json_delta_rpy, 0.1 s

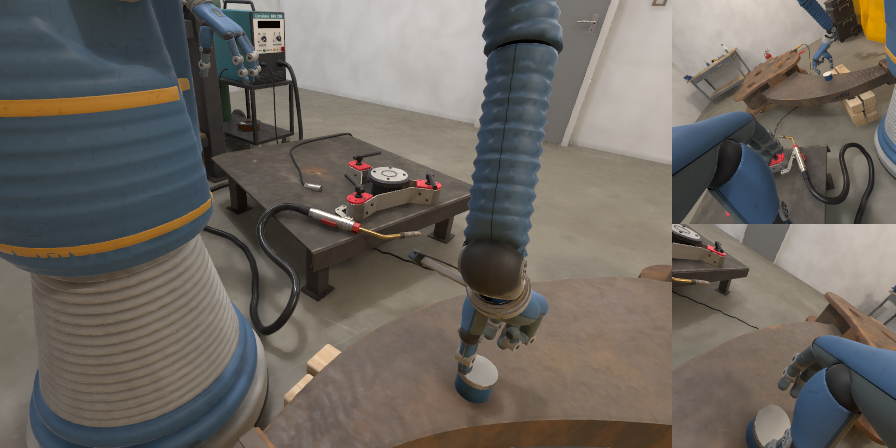R 355 -715 175, 0 0 -100, 98 -19 0, 88, tips 26 17 198, 42 131 200, 11 131 200, -19 64 106. L 589 371 527, -1 0 -100, -29 96 0, 154, tips 26 17 196, 37 -167 198, 7 -168 200, -22 -169 194. Camera -244 -802 744, 68 53 -50, 63 -77 4

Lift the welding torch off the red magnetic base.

{"right": {"position": {"x": 9.1, "y": 17.1, "z": 1.5}, "rotation": {"roll": 0.0, "pitch": 0.0, "yaw": 0.5}, "grip": 0.46, "thumb": {"thumb_x": 0.0, "thumb_y": 1.6, "thumb_z": 0.0}}}
